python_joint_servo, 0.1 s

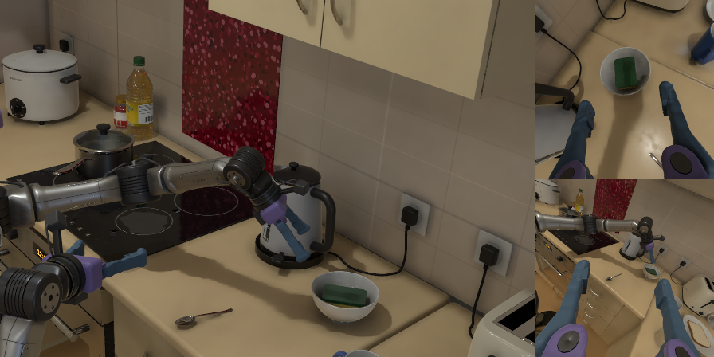R joints 67 38 -18 122 -82 71 -1, 404 -102 335, 30 93 -23, 95 -27 12, 100. L joints 92 30 -65 67 -121 81 32, 728 263 180, 63 0 -77, 1 -100 0, 100. Torso joints 155. Camera 678 -1149 990, -2 90 -43, 100 5 6
right.servo_j([1.177, 0.657, -0.309, 2.128, -1.429, 1.246, -0.022])
right.gripper.move(0.100)
left.servo_j([1.606, 0.530, -1.129, 1.163, -2.112, 1.421, 0.553])
left.gripper.move(0.100)
torso.move(0.155)

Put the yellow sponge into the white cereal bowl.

finish()
